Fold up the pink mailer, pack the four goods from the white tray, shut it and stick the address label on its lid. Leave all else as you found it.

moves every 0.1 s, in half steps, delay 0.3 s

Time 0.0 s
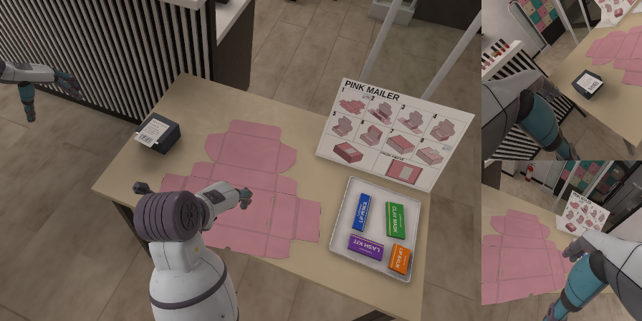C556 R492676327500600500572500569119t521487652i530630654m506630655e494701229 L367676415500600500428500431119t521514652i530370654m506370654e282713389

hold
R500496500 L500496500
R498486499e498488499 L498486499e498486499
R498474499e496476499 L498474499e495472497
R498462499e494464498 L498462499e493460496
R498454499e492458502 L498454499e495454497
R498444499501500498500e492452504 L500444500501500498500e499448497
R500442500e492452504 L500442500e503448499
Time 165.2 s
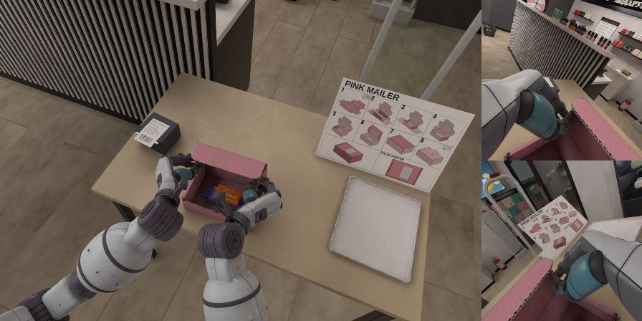C556 R520703365495552585600500506002t524544653i531570657m506563652e517733221 L470703382558552563574501432002t523456654i529430656m506437654e375735280

R492544483e504506464 L496544481e478510471
R496544485497496501500e506504466 L494544484497504501500e485512461
R498542489e507502468 L495540489e486510464
R500532493497494501500 L496530495e486504478
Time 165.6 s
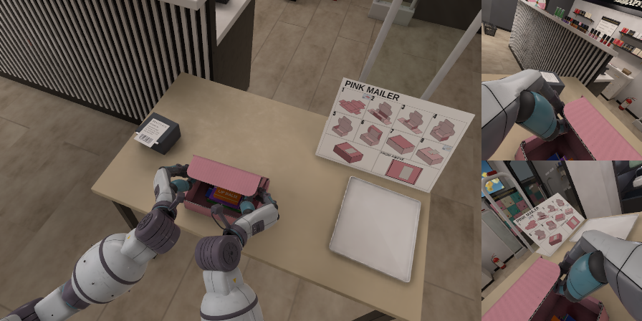C556 R518711359495552585600500506003t523543654i530569657m506563654e517736211 L468711377558552563573500432001t522456654i529431656m506438653e369738273

R499526497 L497522498499504502500e484502492
L499514502e489500498
R499512502 Le496500499
hold
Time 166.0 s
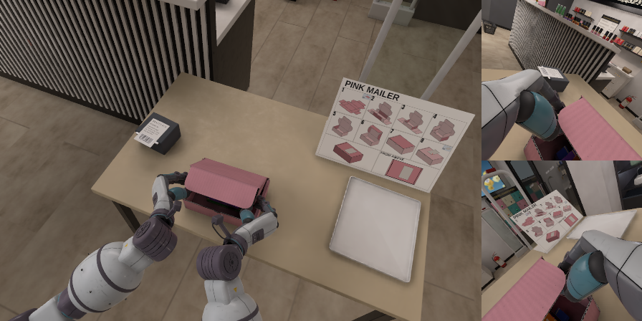C556 R519716357493552585600499508002t522543653i530568656m506563654e518736207 L467716375559552562573500431001t522456654i529432656m506438653e367739268

hold
Ri499489496
R499506504t500504499i499495498 L502504501
R501506503t500499500i500501500 L502504501499504502500
Rm500501500 L499504502
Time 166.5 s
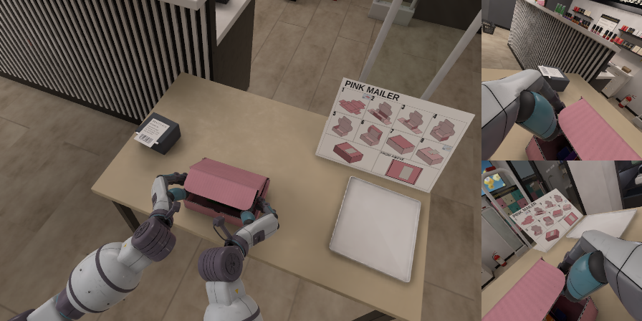C556 R519717357493552585600500509002t522543653i530568656m506563654e518736205 L466717375559552562572500431001t521456654i529432656m506438653e366739268

R501504503498496499500t500499500i500501500 L499504502
Rt500499500m500502500
R500502500t500498500i500501500m500503500
R497504491499500502500t500495500i500505499m500506500
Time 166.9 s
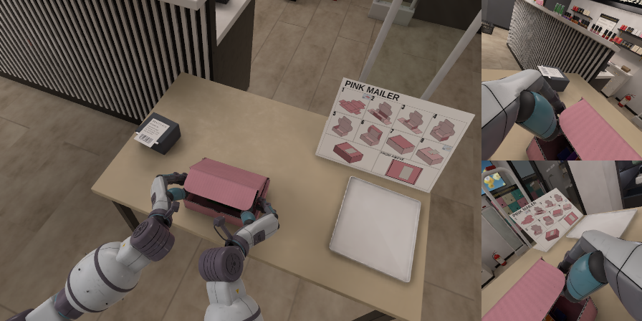C556 R519717357492553585600500510005t522542654i530570656m506564653e519736205 L465717376559552561572501430000t521456654i529433656m506438653e365739268

R493502478t500493500i500511498m500512501 L503502499498502499500
R489502469i500512498m500511501 L503502499
R491500463t499498500i500508498
R505500460t499501499i500501499e511498462
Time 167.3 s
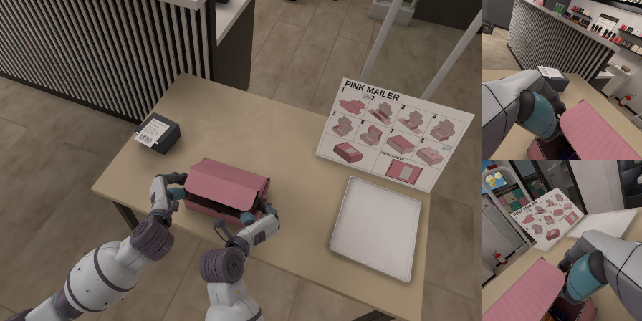C556 R519718356492553584599500510012t522539654i530574656m506568653e519736204 L465717376559552561572501430000t521456653i529433656m506438653e365739268

R523492458t499502500i500496500e525492459
R548488460t500502500e540486457
R564478466498496499500i500497501e556476463
R561454481483482496500e601450493 L502502501t502489497i500510497
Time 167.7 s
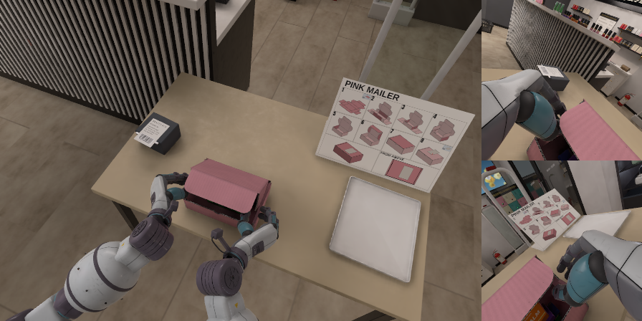C556 R519717347492553584599500510023t521536653i530581654m506578654e520736196 L466717376560552561571500430000t521456653i529434655m506438653e365739268

R548428496467464492500e638418527
R542410506457454488500e654396554
R534416506457452488500e637394558
R522446503471468493500e584428539
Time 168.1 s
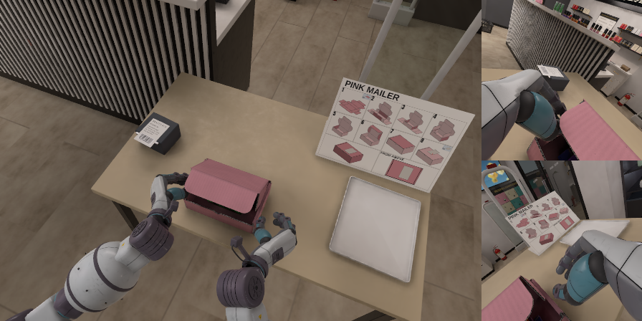C556 R530709342484561577598499522021t521537653i530579655m506578654e539727194 L466717376560552561571500430000t521456654i530434656m506438653e365739268

hold
hold
hold
hold
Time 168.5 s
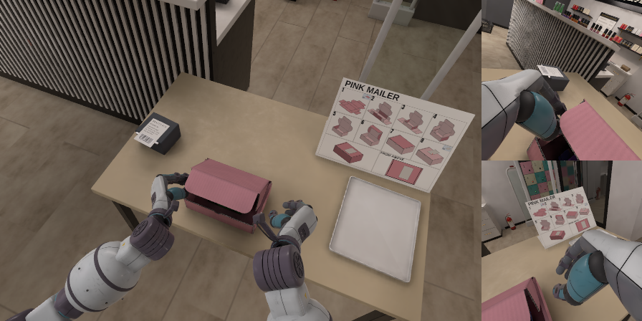C556 R535698342473576559591500542020t521537653i530578655m506578654e556713201 L466717376560552561571500430000t521456654i530434656m506438653e365739268

R480482516482480491500t500497500i500503500m500504500
R458466530466458482500t500493500i500507500m500507500
R446452541458448477500t500490500i500510500m500510500
R443462542456448476500t500489500i500511500m500511500
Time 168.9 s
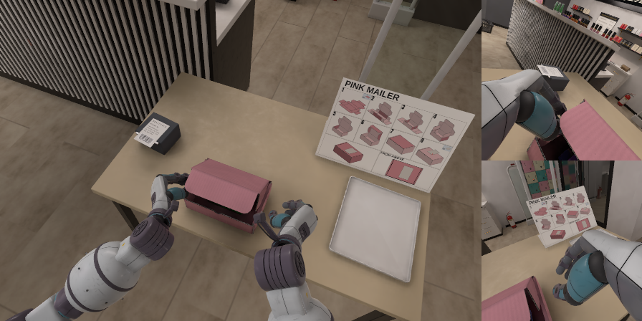C556 R533698343472579554589500546022t521537653i530579655m506579654e558711204 L466717375560552561571500430000t521456654i530434656m506438653e365739268

R441460542458446477500t500489500i500511500m500511500
R440464544458446480500t500489500i500511500m500511500
R430478552462450477500
R414496561468454476500
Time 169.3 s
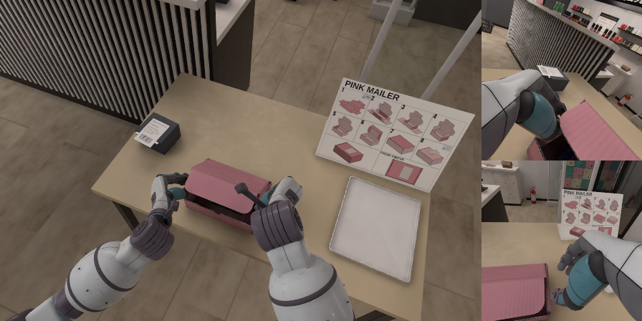C556 R523691349472593523570503571044t521526653i530590655m506590654e563700223 L466717376560552561571500430000t522456654i530434656m506438653e365739268

R398520574477458477500e447460619
R397534578484464480500e440472604
R431530553492478487500e458486563
R472512520
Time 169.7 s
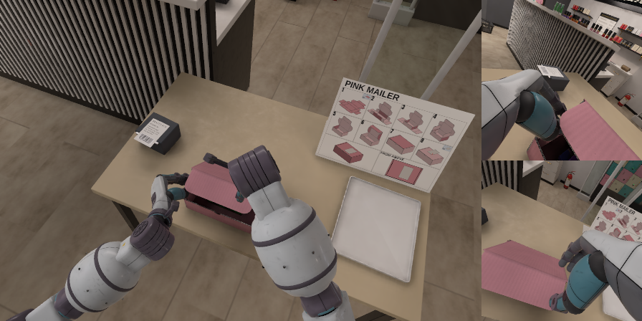C556 R506689360488599489541515590062t521517653i530599655m506599654e557685255 L466717376560552561571500430000t522456654i530434656m506438653e365739268

R502500501
hold
hold
hold
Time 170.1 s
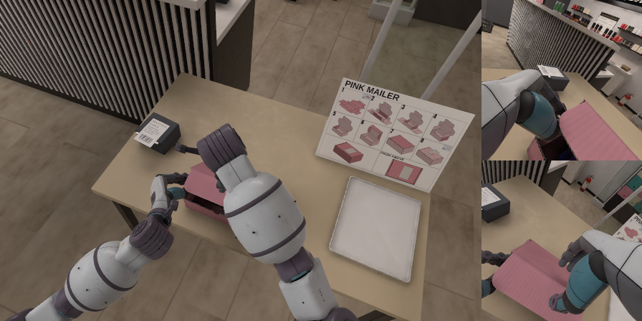C556 R497693366495599484533517593062t521517653i530599655m506599654e551683264 L466717376560552561571500430000t522456654i530435656m506438653e365739268

hold
R499502502
hold
hold
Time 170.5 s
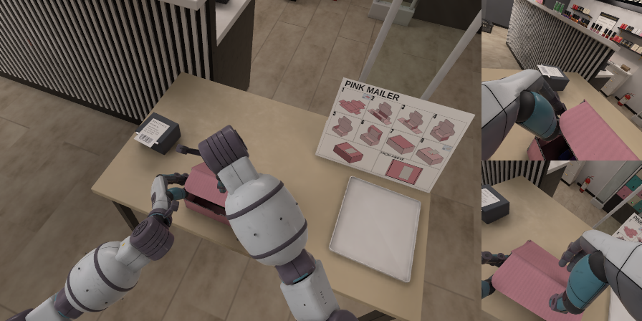C556 R497693366495599485533516593062t521517653i530599655m506599654e551683264 L466717376560552560571500430000t522456654i530435656m506438653e365739268

hold
R501514491493508503500 Lt501491498i500506498
R501528481488516504500 L501502498500502500500t500497499i500502499m499500500
R501534484489514505500 L503502495500510500500t500501500i500499500m500499500
R500526493 L504500493500516500500
R498520496 Lt500501500m501499500
R496516495 L501500498500506500500t500501500i500500499m500498500
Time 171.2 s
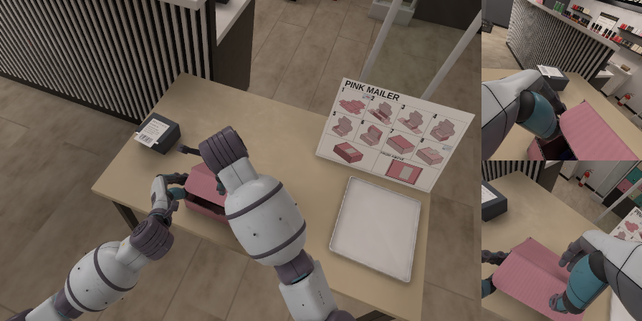C556 R497696364492598480539521590062t521517653i530599655m506599654e550685263 L466717375560552560571500429001t522456654i530433656m506437653e364739268

Lt500503499i500498499m500496500
L499500497t500506499i499492499m500491500
L495498489t500508500i499486499m500488501
L490500479t500504500i500490499m500490501
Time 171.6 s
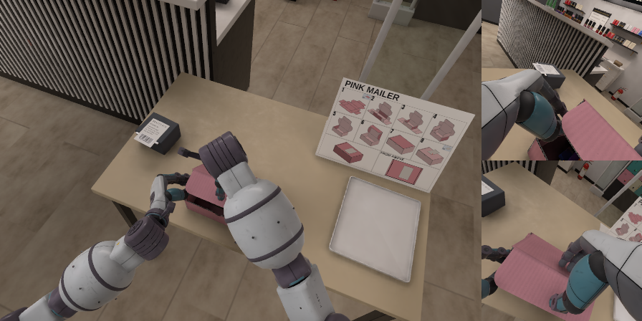C556 R497700363491597480540522589062t521517653i530599655m506599654e550687262 L466717375564552556566500425004t522459654i530432656m507436653e361738269

L486500471i500496500m499494501e479502484
L481500468t500498500i500501500e473500482
Rm499500501 L468496476t500497500
R500504500501500498500 L456494487
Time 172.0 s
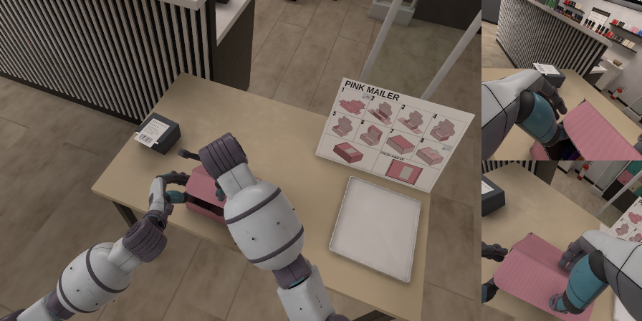C556 R497700363491598480539522589062t521517653i530599655m506599654e550687262 L465717372565552555565500424023t522465653i530420654m506423654e358739266

R499514497511500495500 L440488503e446490495
R498522496520500492500 L433482518501502503500e433480513
R499528494527500489500 L443474532501518513500
R499528494530500487500 L463468538501534524500
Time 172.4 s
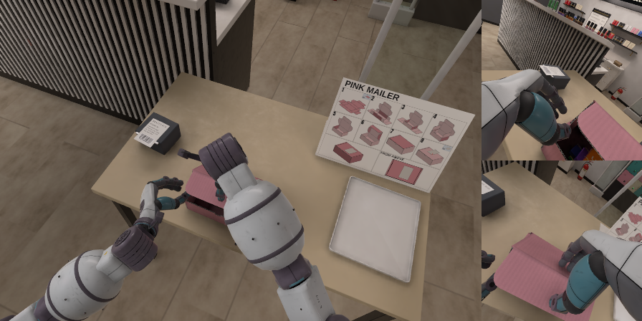C556 R497700363491598480539522589062t521517653i530599655m505600655e550687262 L460717368565552556565500424020t522463653i529421654m506422654e353738263

R497532491537500484500 L474464543501544532500
R495534489542500480500 L478464543501546532500e400406604
R494532487549500477500m501499499 L480462542501548532500
R496530488553500478500e514538425 L480460542501548532500
